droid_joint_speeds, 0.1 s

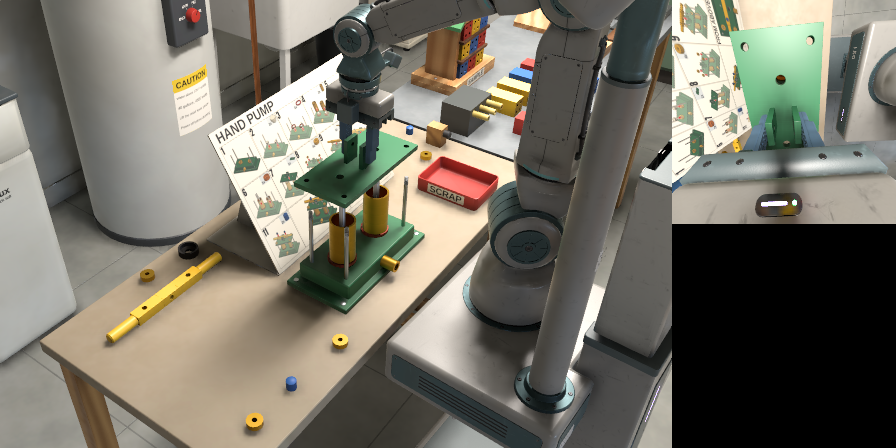R joints -32 -8 -25 125 -4 62 97, 377 24 260, 0 -1 -100, -100 -4 0, 41. Torso joints 505. Base. Camera -292 920 965, 49 -62 -61, -78 -63 0

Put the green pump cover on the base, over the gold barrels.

[0.02, 0.07, -0.02, 0.10, 0.02, -0.16, -0.05, 0.72, 0.000, 0.000, 0.000, 0.00]
